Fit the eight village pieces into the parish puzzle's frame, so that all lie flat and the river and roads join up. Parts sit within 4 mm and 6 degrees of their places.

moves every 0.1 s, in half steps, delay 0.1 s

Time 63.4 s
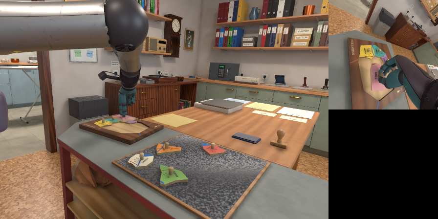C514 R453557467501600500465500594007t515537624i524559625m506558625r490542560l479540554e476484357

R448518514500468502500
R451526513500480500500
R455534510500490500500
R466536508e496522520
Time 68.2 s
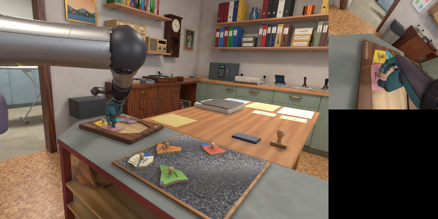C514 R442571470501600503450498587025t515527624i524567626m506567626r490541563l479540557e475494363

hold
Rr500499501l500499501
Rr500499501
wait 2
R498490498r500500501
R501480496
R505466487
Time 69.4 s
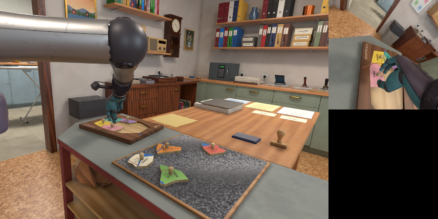C514 R444564466501600503450497587026t515526624i524567626m506567626r490540566l478539559e476490358

R556472401498502502500
R557482393
R558486391t500499500m500501500e492504386
R560490391
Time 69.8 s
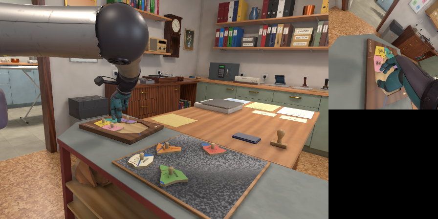C514 R453559450501600503452498587027t515526624i523568626m506567626r490540566l478539559e477488340

R563492394498502502500e482514395
R565494395
R563500394
R561506396e470516413
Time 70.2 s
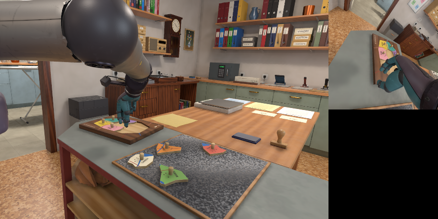C514 R465557430500600502452498588028t515525624i523568626m506568626r490540566l478539559e473490317

R561508398498500500500
R556512401496502499500e467518426
R551516404
R545520413
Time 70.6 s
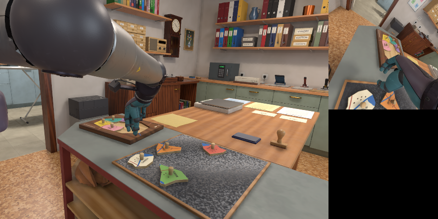C514 R476559412500600501453499588028t515525624i523568626m506568626r490540566l478539559e468493304

R539524424
R529532445
R519536463e487528483
R512534480
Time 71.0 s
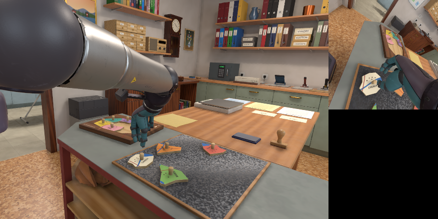C514 R482563400500600501453500588028t515525624i523568626m506568626r490540566l478539559e464496297

R504526491
R501516496
hold
hold
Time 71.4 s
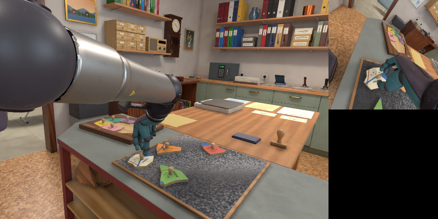C514 R484568398500600500453500588028t515525624i523568626m506568626r490540566l478539559e463499297

hold
R498500500
R496504499t500501500i500499500m500499500
R496510499t501505499i500497499m500497499r500500499l501500499
R496514499t500504500i500496500m500496500r500499500l501500500
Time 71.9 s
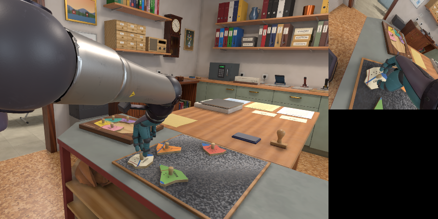C514 R483569398500600500453500588025t515527624i523567625m506567625r490540566l478539559e463499297

R498514500i500498499m500498499r500500499
R498512502i500499500m500499500r500500501
Rt500503499i500499499m500498499r500500499
Rt500499500i500502500m500501500r500500501
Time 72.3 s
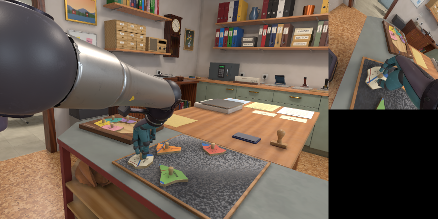C514 R483571398500600500453500588020t515529624i523565625m506565625r490540566l479539559e463500297

Rt500503499i500499500m500499500r500500499
Rt500501501i501498501m500498501r500500501
Rt500502500i500501500m500499500r500500499
Rt501506499i500498500m500497499r500500497l500500498
Rt500501500m500499500r500500499l500500501
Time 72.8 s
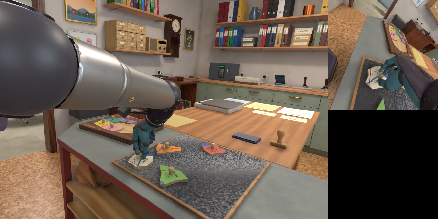C514 R483571398500600500453500588017t515532624i524564625m506563625r490540566l479539559e464500297

Rt500504499i500496499m500497499r500500499l500500499
Rt500504499i500497499m500497499r500500497l500500498
Ri500497500r500500497
Rt500500501m500497501r500500502l500500502
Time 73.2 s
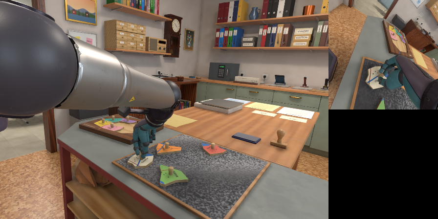C514 R483571398500600500453500588010t515536623i523561624m506560624r490540564l479539558e464500297

Rt500495501i500503501m500500501
Rt500499500i500501500m500501500l500500502
Rt500505498i500499499m500500499r500501498l500500498
Rt500508498i499496499m500497499r500500497l501500497
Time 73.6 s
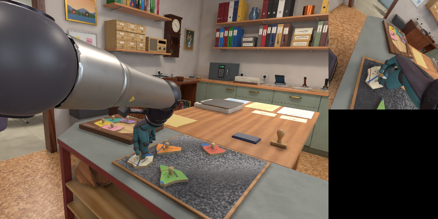C514 R483571398500600500453500588012t515534624i524562625m506559625r490540565l479539559e464500297

Rt500501501i500497501m500497501r500500501l500500501
Rt500496502i500502501m500502501
Rt500501499i500500499m500500499r500500501l500500501
Rt501505498i499499499m500499499r500500497l501500497
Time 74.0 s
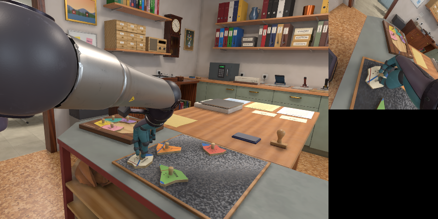C514 R483571398500600500453500588010t515535624i524561626m506559625r490540566l478539559e464500297

Rt501508498i500495499m500495499l501501497
Rt500506499r500500497
Rr500500497l500500498
Rl500500498
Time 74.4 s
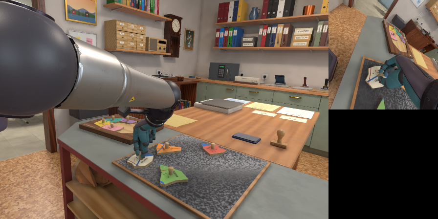C514 R483571398500600500453500588006t515537624i524560625m506558625r490540562l479540556e464500297

R498496500i499497499r500500497l500500498
R496488499r500501497l500501498
R495472503
R492454511500504500500
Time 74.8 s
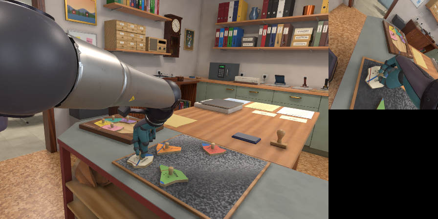C514 R483571398500600500453500588006t515537624i524559625m506557625r490540559l479540554e464500297

R487444524500512500500r499501499l500501498e506466503
R480442541500524500500
R473450556500534500500
R469460567500542500500r500501499
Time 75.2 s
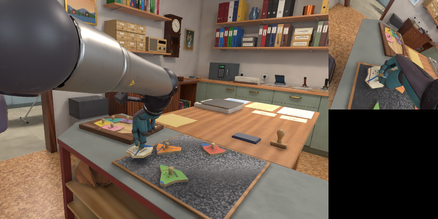C514 R482563402500600500459500591006t515537624i524559625m506557625r490542557l478542552e464494298

R468470571500546500500e517434536
R469478575500546500500
R469482577500548500500
R469486577502548500500
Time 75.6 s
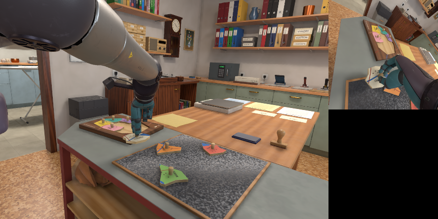C514 R477557413500600499483501599006t515537624i524559625m506557625r490542556l478542551e467483304

R467486577502548500500e513392598
R464488579502546500500e508402607
R464490581502546500500e507426609
R462492580500546498500
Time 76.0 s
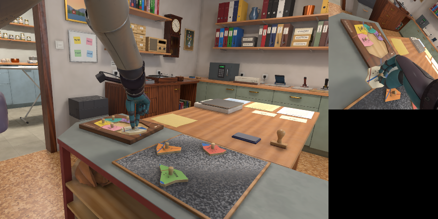C514 R472555427500600499511501599006t515537624i524559625m506557625r490542556l478542551e470466319

R464492579500548498500e514496594
R466492579502548498500
R468494581502550498500
R468496581502548498500t500504499i499498499m500498499
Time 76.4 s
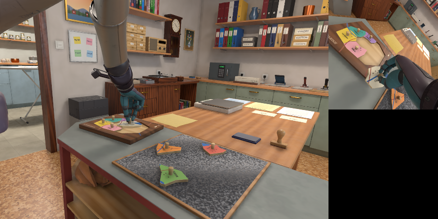C514 R466554440500600499537501593006t515537624i524559625m506557625r490542556l478542551e472462336

R466500581500548500500t500505498i499497499
R466502581500548500500m500497498
R464504581500548500500l501500501e488528622
R462506580500548498500r500500501
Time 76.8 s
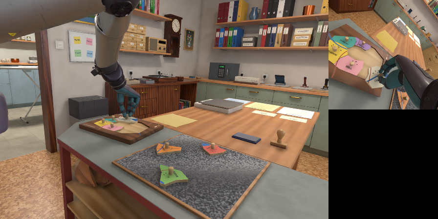C514 R460554456500600499564501577006t515537623i523559625m506557625r490542556l478542551e473467360

R463508576500546498500m500498499
R464512572500546498500
R468516571500542498500t500504499i500498499r500500499e463534609
R468518571500536500500t500505499
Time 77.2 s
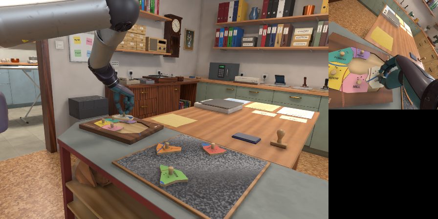C514 R455556468500600499581500559006t515537623i523559625m506557624r490542557l479542552e469471375

R473522568500528500500
R476530561t500504499r500501500
R483536548m500498500r500500501l500499501
R488538532t500503499e481536535
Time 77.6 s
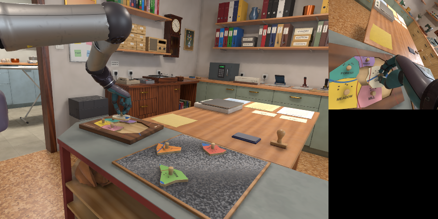C514 R450560480500600499590501543006t515537624i524559625m506557624r490542557l479542552e462476391

R493534517i499498500m500498499r500499501
R497526506
R498516500
hold
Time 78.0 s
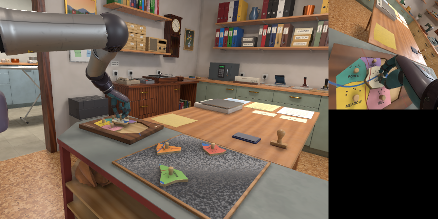C514 R448566485500600499590500543007t515537624i523559625m506557625r490542558l478541553e459481396

hold
R500500498
hold
hold
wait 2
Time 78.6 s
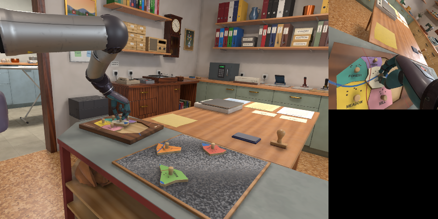C514 R448567485500600499590500543007t515537624i523559625m506557625r490542558l478541553e459482396

hold
R501498496
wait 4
R500498498502500500500
R501498496504498501500
R501500494
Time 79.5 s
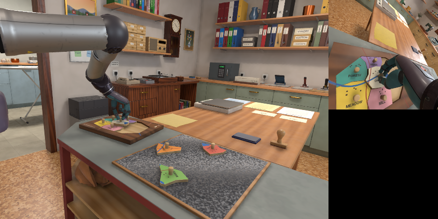C514 R448567484500600500590500543007t515537624i523559625m506557625r490542558l478541553e460482396

R501500494506498501500
R499500496506498501500
hold
R500500498502498500500
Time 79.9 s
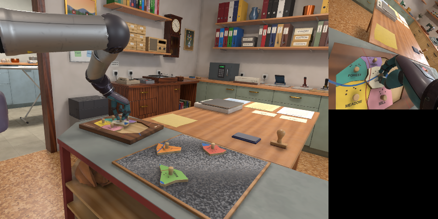C514 R448568484499600503590499544007t515537624i523559625m506557625r490542558l478541553e461482394

R500500498502498500500
hold
hold
hold
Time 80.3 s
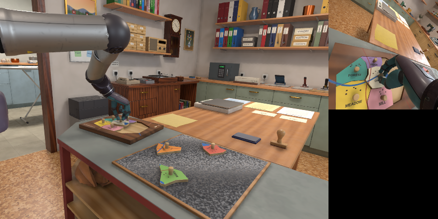C514 R448568484499600504589499545007t515537624i523559625m506557625r490542558l478541553e461482394

hold
R498500498
R498502498
R498504498
R500504498
R500504498
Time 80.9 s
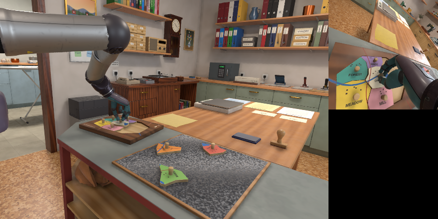C514 R448568484499600504589499545007t515537624i523559625m506557625r490542558l478541553e461482394

hold
hold
hold
R500498500500498502500
hold
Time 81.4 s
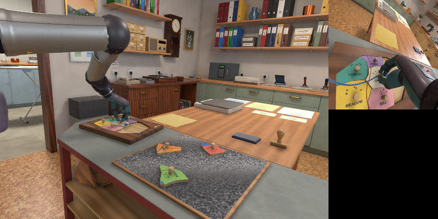C514 R448569484499600504589499545007t515537624i523559625m506557625r490542558l478541553e461483394

R500498500
R498500502
R498502502
R498504500
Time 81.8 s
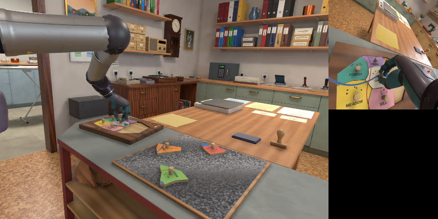C514 R448569485498600503589500546007t515537624i523559625m506557625r490542558l478541553e461483394

R500502498
hold
hold
R500500498
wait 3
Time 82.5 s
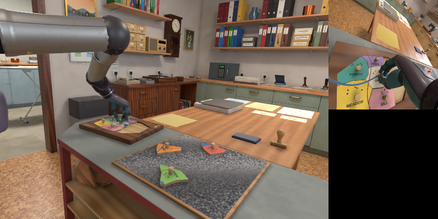C514 R448570485498600503589500546007t515537624i523559625m506557625r490542558l478541553e461483394

Rt500502499m500499500
Rt500501500i500499500
Rt500499500i500501500m500501500
Rt500497500i500504500m500503500
Rt500497500m500504500
Rt500497500
Rm500502500r500500502l500500502
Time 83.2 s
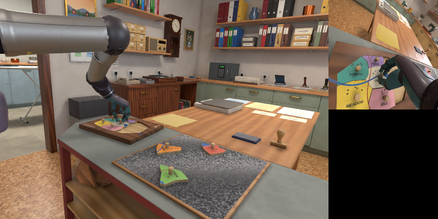C514 R448570485498600503589500546013t515534624i523563625m506561625r490542558l478541553e461483394

Rt500498500m500502500l501498503
Rt500494500i500504500m500505500l501498503
Rm500505500r500500502l501498503
Rl500500502
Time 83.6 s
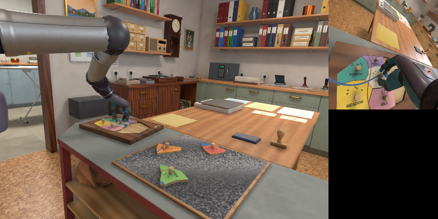C514 R448570485498600503589500546021t515529624i523565625m506565625r490541560l479539556e461483394

Rr500500502l500500502
Rr500500502
Rr500500502l500500502
Rr500500502
hold
Rr500499501
Rr500499501
Rr500499501
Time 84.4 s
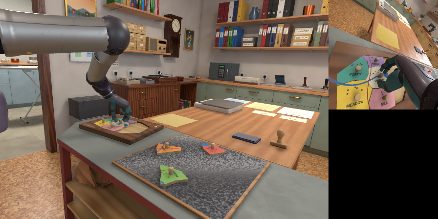C514 R448570485498600503589500546025t515527624i523567625m506567625r490540565l479539559e461483394

R500494498
R502488498
R509474494e506492489
R519462487
R539456475500504500500t500499501
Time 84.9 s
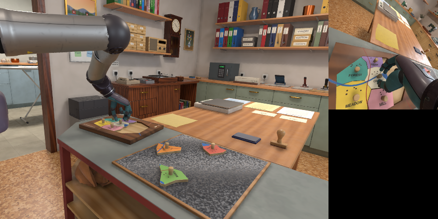C514 R449567484498600504589500545025t515527624i523567625m506567625r490540566l479539559e462482393

R560456463500506500500
R581462451500510500500e532476441
R595470443500512500500
R602478438498514500500i500501500m500501501
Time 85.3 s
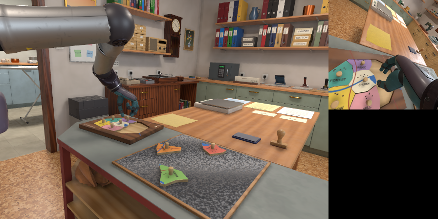C514 R461560477498600504591500541026t515526625i523567625m506567625r490540566l479539559e467477383

R606482437498516500500e527486434
R604484435498516500500m500501500
R605488433498516500500e523494433
R603490432498516500500
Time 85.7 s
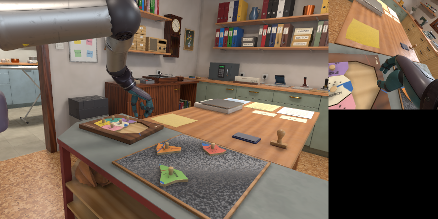C514 R477558468499600503594500534027t515526625i523568625m506568625r490540566l479539559e470475375

R605492433498516500500e516498438
R604494435500514500500
R606496439500514498500
R604498439498514498500e510504457
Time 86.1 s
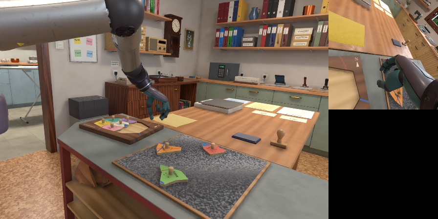C514 R495557457499600502597501525027t515526625i523568625m506568625r490540566l479539559e473474364

R601502440498516500500
R602504438498516500500e509514463
R602506438498516500500
R604506437498516498500
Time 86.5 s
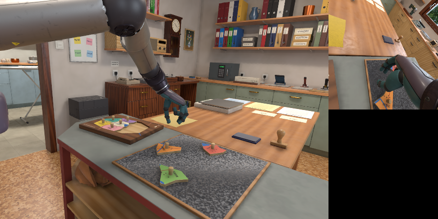C514 R515558445499600501599501515028t515526625i523568625m506568625r490540566l479539559e475475355

R605508433498516498500e507520473
R605512433500514498500
R604514435500514500500
R595518441500512500500e504530489
